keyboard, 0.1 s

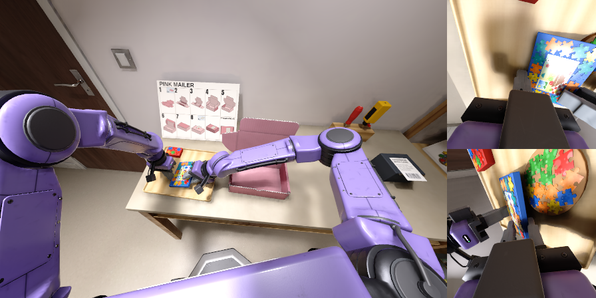R -149 573 317, -71 69 13, 68 72 -12, 28. L -241 598 341, 10 99 -2, 98 -10 -18, 0. Base. Camera 619, 0 77 64, 100 0 0

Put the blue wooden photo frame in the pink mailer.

R> r1 x2
